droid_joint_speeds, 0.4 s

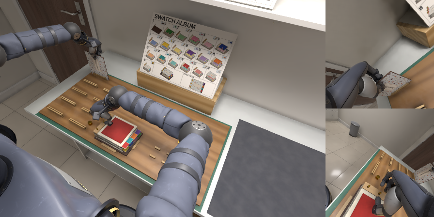R joints 72 0 -93 84 81 -50 -6, 396 207 84, -8 -1 -100, -1 100 -1, 19, tips 17 22 107, 17 69 107, 6 43 74, -10 40 66, -21 39 59. L joints 89 55 -98 64 75 -46 13, 685 483 160, 0 18 -98, -100 0 0, 0, tips 15 -39 124, 23 -52 125, 6 -52 125, -10 -42 57, -21 -41 51. Torso joints 706. Base. Camera 92 -241 748, 58 29 -76, 48 -87 3

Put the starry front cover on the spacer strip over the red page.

[0.17, 0.59, 0.07, 0.60, 0.11, -0.07, 0.02, 0.82, 0.000, 0.000, 0.000, 0.000, 0.000, 0.000, 0.000, 0.000, 0.000, 0.000, 0.000, 0.000, 0.000, 0.000, 0.000, 0.19, 0.03, -0.02, 0.30, -0.05, -0.35, -0.08, 0.99, -0.002, -0.003, -0.001, 0.000, 0.000, 0.000, 0.000, 0.000, 0.000, -0.002, -0.004, -0.003, 0.000, 0.000, 0.000, -0.004, 0.000, 0.000, 0.000]
